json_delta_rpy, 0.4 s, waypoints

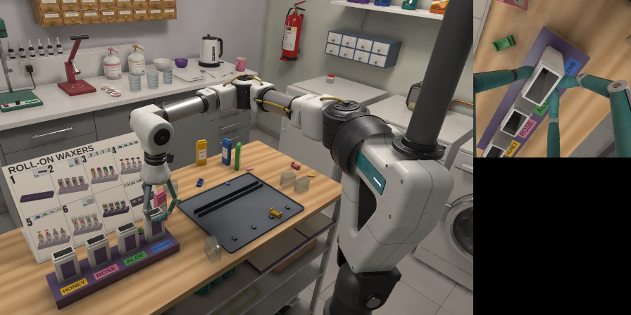R 503 -312 124, 5 0 -100, -56 83 -3, 23, tips 0 -32 199, 6 8 196, -9 8 196. Base. Camera 395 517 811, -13 -86 -49, -99 11 6

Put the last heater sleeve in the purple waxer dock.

{"arm": {"position": {"x": 0.0, "y": -0.4, "z": -8.9}, "grip": 0.05, "thumb": {"thumb_x": 0.0, "thumb_y": 34.8, "thumb_z": -10.9}, "index": {"index_x": -0.7, "index_y": -23.8, "index_z": -5.5}, "middle": {"middle_x": 0.7, "middle_y": -20.8, "middle_z": -4.8}}}
